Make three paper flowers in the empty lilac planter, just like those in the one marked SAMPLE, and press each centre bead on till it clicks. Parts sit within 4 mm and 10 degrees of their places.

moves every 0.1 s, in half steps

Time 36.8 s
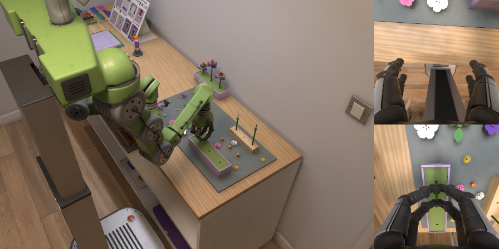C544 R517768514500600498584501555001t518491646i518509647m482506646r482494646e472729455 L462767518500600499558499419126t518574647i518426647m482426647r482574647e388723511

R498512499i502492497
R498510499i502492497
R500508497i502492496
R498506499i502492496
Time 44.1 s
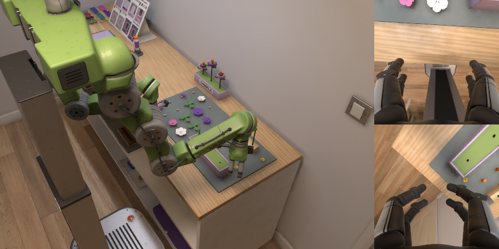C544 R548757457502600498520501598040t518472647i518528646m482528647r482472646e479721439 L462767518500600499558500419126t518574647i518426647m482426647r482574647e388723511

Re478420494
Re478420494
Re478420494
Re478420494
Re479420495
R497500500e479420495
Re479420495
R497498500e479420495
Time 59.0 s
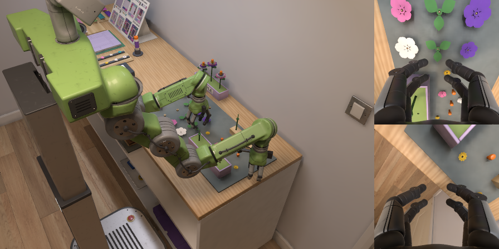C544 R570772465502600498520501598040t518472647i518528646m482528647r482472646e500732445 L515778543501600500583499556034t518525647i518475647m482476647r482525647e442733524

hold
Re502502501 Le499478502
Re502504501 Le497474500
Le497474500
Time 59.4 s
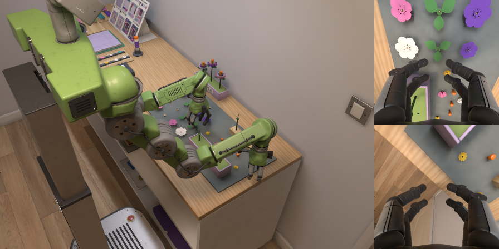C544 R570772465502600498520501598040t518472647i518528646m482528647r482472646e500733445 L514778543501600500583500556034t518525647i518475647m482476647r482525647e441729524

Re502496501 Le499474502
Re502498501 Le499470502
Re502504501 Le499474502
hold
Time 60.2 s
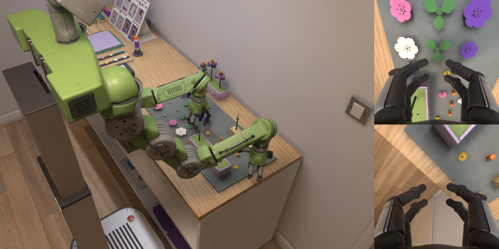C544 R570772465502600498520501598040t518472647i518528646m482528647r482472646e500733445 L515779543501600500583499556033t518524647i518475647m482476647r482524647e440723524

L500526500t500495499i500506499m500506499r500494499
L503532500t500499500i500501500m500501500r500499500
L502534501
L498534499i500499500
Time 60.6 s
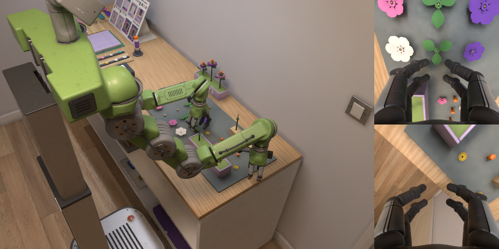C544 R570772465502600498520501598040t518472647i518528646m482528647r482472646e500733445 L515786543500600500583500556030t518523647i518477647m482478647r482522646e440725524

L496530499
L497522500
L497510500
hold
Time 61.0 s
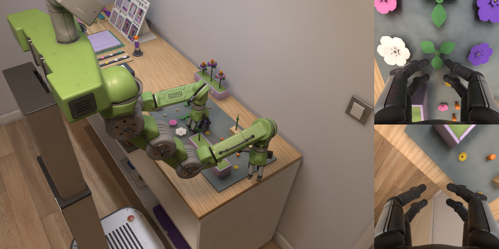C544 R570772465502600498520501598040t518472647i518528646m482528647r482472646e500733445 L515790543501600500583499556030t518523647i518477646m482477647r482523646e440727524

hold
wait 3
L499496502
L499494502
hold
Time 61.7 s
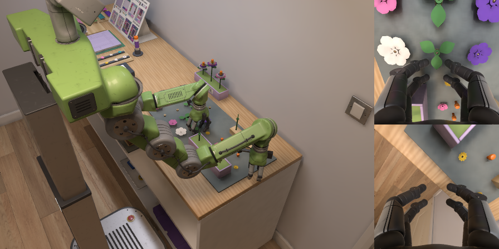C544 R570772465502600498520501598040t518472647i518528646m482528647r482472646e500733445 L515790543501600500583499556030t518523647i518477646m482477647r482523646e440726524

hold
hold
L497500500
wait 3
Lt500495500i500505500m500505500r500495500
L497500500
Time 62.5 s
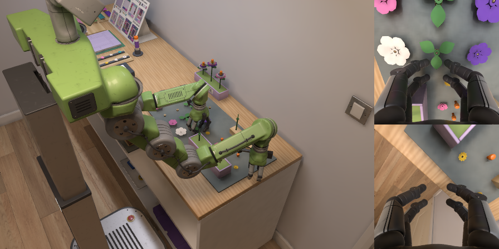C544 R570772465502600498520501598040t518472647i518528646m482528647r482472646e500733445 L515790543501600500583499556025t518520647i518480647m482479647r482521646e440726524

Lt500494500i500505500m500505500r500495500
Lt500495500i500505500m500505500r500495500
Lt500495500i500505500m500505500r500495500
Lt500499500i500500499m500505500r500495500
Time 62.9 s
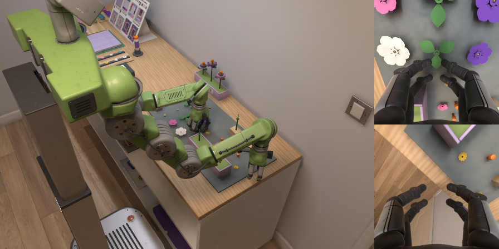C544 R570772465502600498520501598040t518472647i518528646m482528647r482472646e500733445 L515790543501600500583499556018t518516647i518483647m482485647r482515647e440726524

Lt500500499i500500499m500505500r500495500
Lm500505500r500495500
Lm500506500r500495500
Lm500506500r500495500
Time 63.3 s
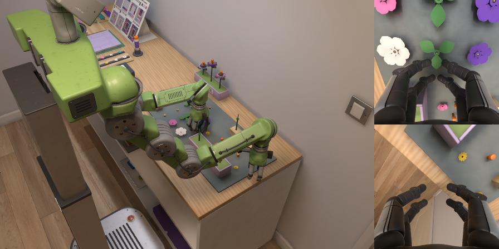C544 R570772465502600498520501598040t518472647i518528646m482528647r482472646e500733445 L515790543501600500583499556019t518517647i518482646m482492647r482509647e440726524

Lm500505500r500495500
L497496500t500498500i500502500m500503499r500498499
L497494500t500496499i500505499m500505497r500496498
L497492500
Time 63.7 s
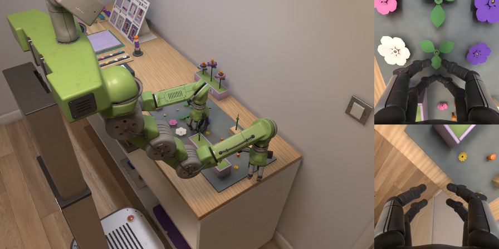C544 R570772465502600498520501598040t518472647i518528646m482528647r482472646e500733445 L515789543501600500583499556017t518516647i518483647m482494646r482507646e440726524

L497490500t500496499i500506498m500505498r500495498
L497486500
L499486502m500505498r500495498
L499486502t500499500i500502500
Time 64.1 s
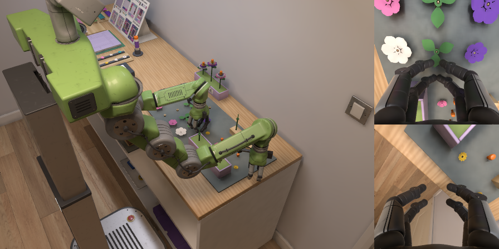C544 R570772465502600498520501598040t518472647i518528646m482528647r482472646e500733445 L516787543501600500583499556008t518512646i518488645m482494646r482507646e440726524

L499490502t500497501i500501502m500502500r500497500
L497494500i500501502
Lt500496501i500503501
Lt500495500i500505500
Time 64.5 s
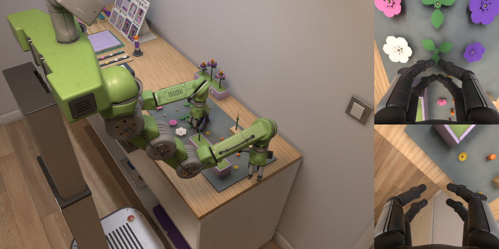C544 R570772465502600498520501598040t518472647i518528646m482528647r482472646e500733445 L516786544501600500583499556002t518508647i518490647m482493647r482507647e441725524

L497498500t500495500i500505500
Li500505500
L496496502500508500500t500506500i500496500m500495499r500505499
L495496504500520500500t500510499i500492499m500491499r500509499
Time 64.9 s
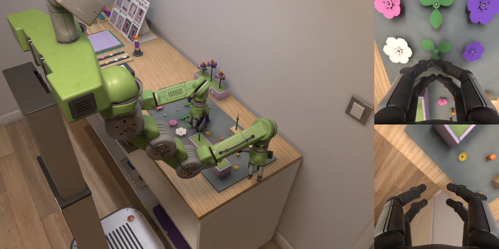C544 R570772465502600498520501598040t518472647i518528646m482528647r482472646e500733445 L516786544501600500585499553002t518509647i518491647m482492647r482509647e441725524

L494494508500530500500t500503499i500498499m500497499r500503499
L492494511500536500500t500505500i500495500m500494500r500506500
L491492513498536499500t500509500i500491500m500491500r500509500
L489492515500536500500t500510500i500490500m500490500r500510500
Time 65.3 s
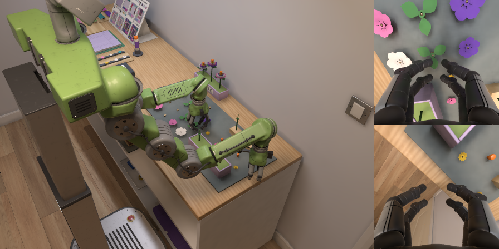C544 R570772465502600498520501598040t518472647i518528646m482528647r482472646e500733445 L514785546501600499595499531020t518518647i518483647m482483646r482518646e440725524

L490492517500536500500
L490498517500536500500
L490504517500534500500
L492506514500534500500
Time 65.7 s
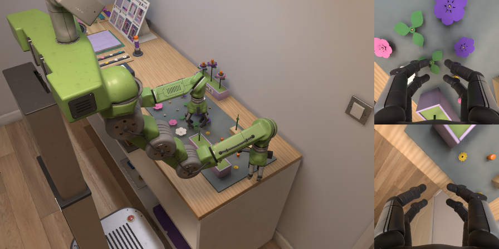C544 R570772465502600498520501598040t518472647i518528646m482528647r482472646e500733445 L513785549501600500600499506029t518522646i518478647m482478646r482522646e439724526

L495504511500528500500
L494504508500516500500
L494504505500506500500
hold
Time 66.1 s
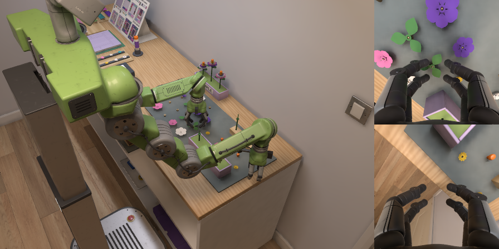C544 R570772465502600498520501598040t518472647i518528646m482528647r482472646e500733445 L512786551500600499600500495029t518522646i518478647m482478646r482522646e439724526

hold
L497498500
hold
L497500500
L499504502
L499508502
L497510500
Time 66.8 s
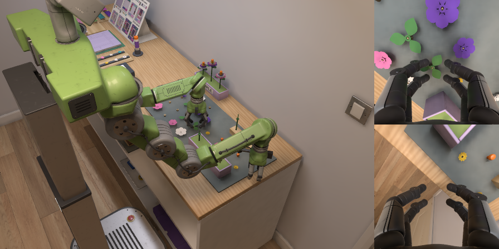C544 R570772465502600498520501598040t518472647i518528646m482528647r482472646e500733445 L512787551500600499600500495029t518522646i518478647m482478646r482522646e439724527

L496512499
L496514499
L497512500
L497508500
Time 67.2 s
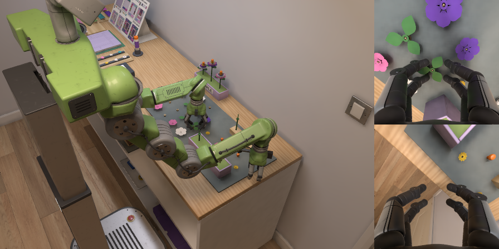C544 R570772465502600498520501598040t518472647i518528646m482528647r482472646e500733445 L512790551500600499600500495029t518522646i518478647m482478646r482522646e439725526

L497504500
hold
hold
L498500499
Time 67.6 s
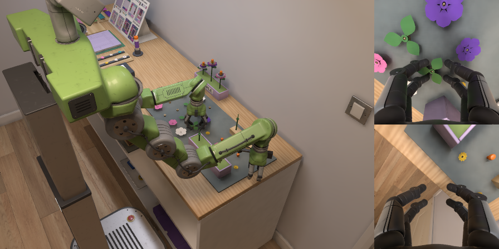C544 R570772465502600498520501598040t518472647i518528646m482528647r482472646e500733445 L512791551500600499600500496029t518522646i518478646m482478646r482522646e439725526

L498502499
hold
hold
Lt500495500i500505500m500504500r500496500
hold
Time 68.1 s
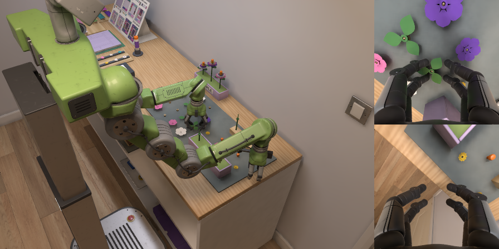C544 R570772465502600498520501598040t518472647i518528646m482528647r482472646e500733445 L512791551500600499600500496028t518521646i518477647m482478646r482522646e439725526

Lm500505500r500496500
Li500504499m500503499
Lt500497499i500507498m500505499r500495499
hold
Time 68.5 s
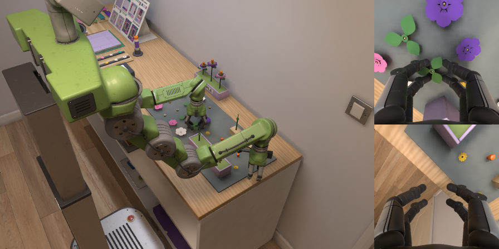C544 R570772465502600498520501598040t518472647i518528646m482528647r482472646e500733445 L512791551500600500600500496021t518517646i518480646m482483646r482518646e439725526

Lt500497499i500506499
Lt500499500i500503500m500501500r500498500
L496494499t500502500i500499500m500498500r500501500
L497492500t500506501i500496501m500495501r500506501
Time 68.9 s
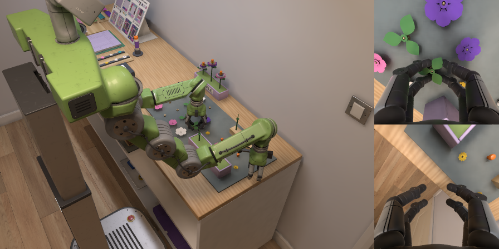C544 R570772465502600498520501598040t518472647i518528646m482528647r482472646e500733445 L512791551500600499600500496017t518516646i518483646m482484646r482515646e439725526

Lt500506501i500495501m500494501r500507501
L497496500
Lt500502500
hold
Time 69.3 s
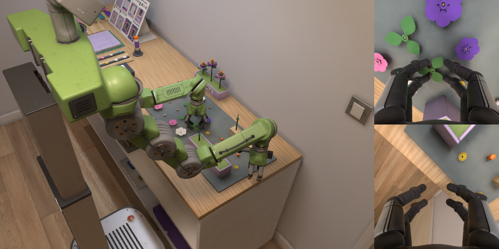C544 R570772465502600498520501598040t518472647i518528646m482528647r482472646e500733445 L512790551500600499600500495028t518522647i518478647m482478647r482522647e439725526

hold
hold
L499500502
L500502500
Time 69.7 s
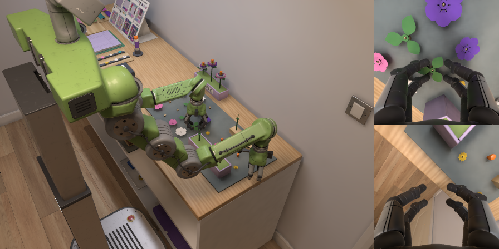C544 R570772465502600498520501598040t518472647i518528646m482528647r482472646e500733445 L512790551500600499600500495028t518522647i518478647m482478647r482522647e439725526

hold
hold
hold
hold
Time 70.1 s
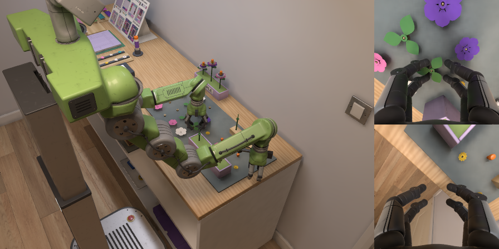C544 R570772465502600498520501598040t518472647i518528646m482528647r482472646e500733445 L512790551500600499600500495028t518522647i518478647m482478647r482522647e439725526

hold
Lt500495500i500504500m500505500r500495500
Lt500496499i500506498m500506498r500495498
Lt500499500i500502500m500502500r500498500
Lt500499500i500502500m500502500r500499500
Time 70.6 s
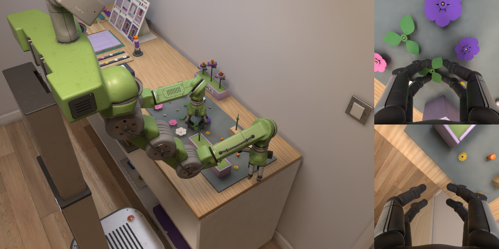C544 R570772465502600498520501598040t518472647i518528646m482528647r482472646e500733445 L512790551500600499600500495021t518519646i518482646m482482646r482519646e439725526

Lt500497499i500504499m500504499r500496499
hold
Li500504499m500505499r500495499
Lt500498500
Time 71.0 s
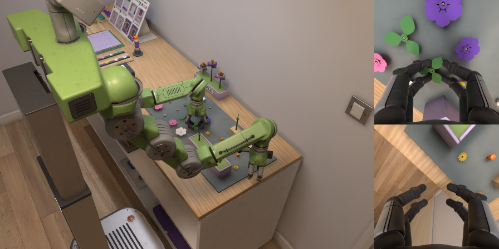C544 R570772465502600498520501598040t518472647i518528646m482528647r482472646e500733445 L512790551500600499600500496018t518517646i518483646m482483646r482516646e439725526

Li500504499m500504499r500498500
hold
hold
hold
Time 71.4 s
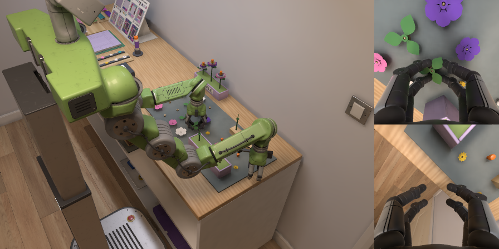C544 R570772465502600498520501598040t518472647i518528646m482528647r482472646e500733445 L512790551500600499600500496017t518516646i518483646m482484646r482515646e439725526

L499494502
hold
L500494500
L500494500m500503499
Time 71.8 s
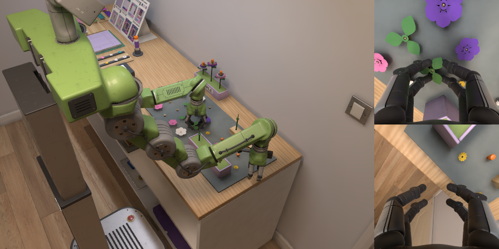C544 R570772465502600498520501598040t518472647i518528646m482528647r482472646e500733445 L512790551500600499600500495017t518516646i518483646m482484646r482515646e439725526

hold
hold
Li500503499
hold
Lm500502499
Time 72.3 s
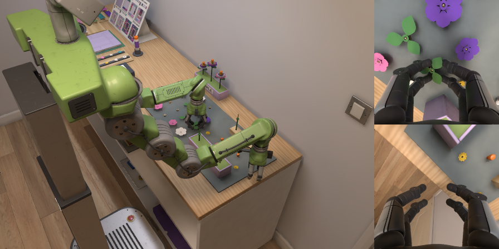C544 R570772465502600498520501598040t518472647i518528646m482528647r482472646e500733445 L512790551500600499600500496017t518516646i518483646m482484646r482515646e439725526

hold
hold
L500498500t500501500i500502500m500502500
L500500500t500501500i500501500m500501500
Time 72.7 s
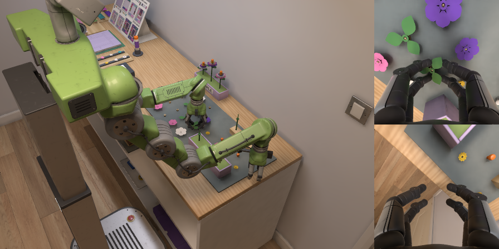C544 R570772465502600498520501598040t518472647i518528646m482528647r482472646e500733445 L512790551500600499600500495018t518517646i518483647m482483646r482515646e439725526

Li500499500m500499500r500501500
Lt500501500i500498500m500499500r500502500
Lt500502500m500498500r500503500
Lt500503500i500498500m500498500r500504500
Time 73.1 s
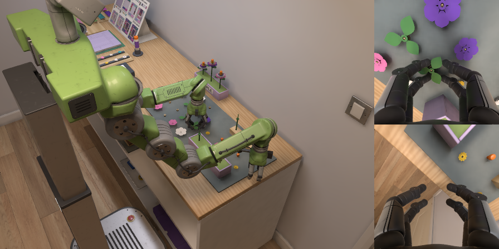C544 R570772465502600498520501598040t518472647i518528646m482528647r482472646e500733445 L512790551500600499600500495022t518519646i518480647m482481647r482517646e439725526

hold
Lm500498499r500503500
Lt500501501i500499500m500498500
Lt500501500r500502500
Li500499500r500502501
Lt500501500
